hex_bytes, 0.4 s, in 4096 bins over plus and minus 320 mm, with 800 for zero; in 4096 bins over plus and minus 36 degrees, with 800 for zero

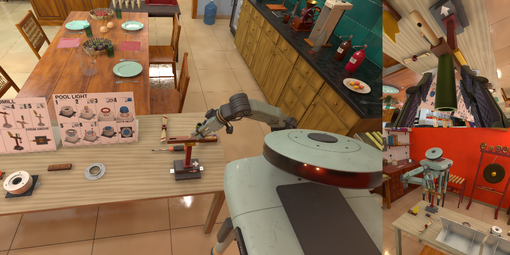R 80 695 632, -53 82 21, -37 0 -93, 48. Base. Camera 1020, 5 73 68, 100 -7 0

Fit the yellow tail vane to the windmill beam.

80080174E8008008009A4800800800
